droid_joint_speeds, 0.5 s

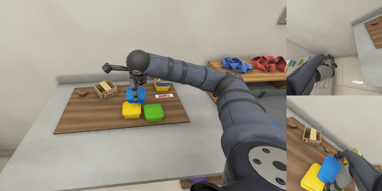R joints 75 56 -64 117 50 -102 80, 536 -289 123, 0 0 -100, 86 -51 0, 83, tips 14 -3 124, 24 95 125, 6 95 125, -10 43 56, -22 42 51. L joints 74 64 -44 109 70 -95 37, 528 332 217, -3 0 -100, -100 -2 3, 0, tips 33 -78 95, 28 -110 122, 5 -40 64, -10 -37 59, -22 -38 55. Torso joints 599. Base. Head -34 40. Camera 120 -48 500, 63 -43 -64, -56 -83 0

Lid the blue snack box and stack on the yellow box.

[-0.02, -0.06, -0.03, 0.04, -0.05, -0.06, 0.06, 0.29, 0.000, 0.000, 0.000, 0.000, 0.000, 0.000, 0.000, 0.000, 0.000, 0.000, 0.000, 0.000, 0.000, 0.000, 0.000, 0.00, 0.00, 0.00, 0.00, 0.00, 0.00, 0.00, 1.00, 0.000, 0.000, 0.000, 0.000, 0.000, 0.000, 0.000, 0.000, 0.000, 0.000, 0.000, 0.000, 0.000, 0.000, 0.000, 0.000, 0.000, 0.000, 0.000, 0.00, 0.00]
